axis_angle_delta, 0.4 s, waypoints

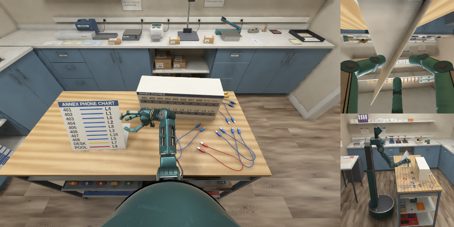R 532 239 156, -13 97 -23, -87 0 49, 51, tips 0 -34 153, 29 17 152, -30 17 153. Base. Head 0 50. Camera 107 0 731, 64 0 -77, 0 -100 0

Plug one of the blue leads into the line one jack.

position: 2.5 -13.8 -0.8; rotation: -0.39 0.09 -0.92 24.9; gripper: 5.1; thumb: 0.0 0.0 0.0; index: 0.1 0.0 0.1; middle: 0.0 0.0 0.0
base: 0.0 0.0 0.0
